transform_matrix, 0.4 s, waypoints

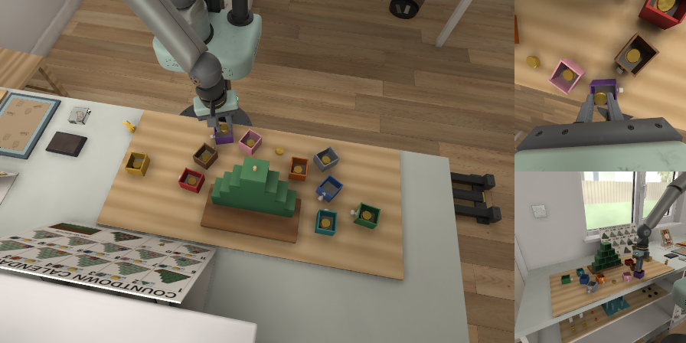R 350 189 67, -4 11 -99, 33 -94 -12, 23. Base. Camera 855 366 819, -45 -7 -89, -18 98 2
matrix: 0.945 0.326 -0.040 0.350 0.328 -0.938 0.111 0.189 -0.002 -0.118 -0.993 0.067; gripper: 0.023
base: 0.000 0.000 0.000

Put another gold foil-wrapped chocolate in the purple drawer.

matrix: 0.945 0.326 -0.040 0.352 0.328 -0.938 0.111 0.185 -0.001 -0.118 -0.993 0.059; gripper: 0.018
